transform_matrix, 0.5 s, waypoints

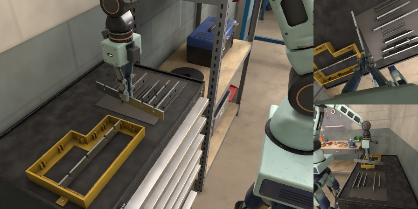R 508 6 105, 0 -1 -100, -24 -97 1, 4. Base. Camera 143 624 604, 32 -73 -61, -92 -39 -1
matrix: 0.970 -0.242 -0.004 0.508 -0.242 -0.970 -0.005 0.006 -0.002 0.006 -1.000 0.105; gripper: 0.004
base: 0.000 0.000 0.000

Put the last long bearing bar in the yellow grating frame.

matrix: 0.943 0.332 -0.004 0.500 0.332 -0.943 -0.003 0.067 -0.005 0.002 -1.000 0.107; gripper: 0.000
